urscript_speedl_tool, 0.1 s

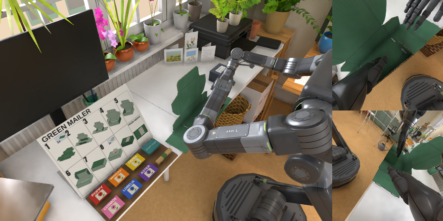R 337 859 1056, -3 100 -4, -62 -5 -78, 29, tips 56 104 74, 27 141 100, 4 154 102, -17 145 97, -40 123 85. L 246 829 779, 37 87 -32, 66 -49 -57, 29, tips 56 -104 74, 27 -144 97, 4 -153 102, -18 -145 97, -40 -123 85. Base. Camera 1609, -1 69 72, 100 2 0

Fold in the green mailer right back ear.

speedl(in_tool([-0.014, -0.013, -0.007, 0.07, -0.01, 0.02]), a=5) # right
rq_move(177) # right
set_thumb([0.000, 0.000, 0.000]) # right
set_index([0.000, 0.000, 0.000]) # right
set_middle([0.000, 0.000, 0.000]) # right
set_ring([0.000, 0.000, 0.000]) # right
set_little([0.000, 0.000, 0.000]) # right
speedl(in_tool([0.000, 0.000, 0.000, 0.00, 0.00, 0.00]), a=5) # left
rq_move(217) # left
set_thumb([0.000, 0.000, 0.000]) # left
set_index([0.000, 0.000, 0.000]) # left
set_middle([0.000, 0.000, 0.000]) # left
set_ring([0.000, 0.000, 0.000]) # left
set_little([0.000, 0.000, 0.000]) # left
set_base([0.000, 0.000, 0.00])
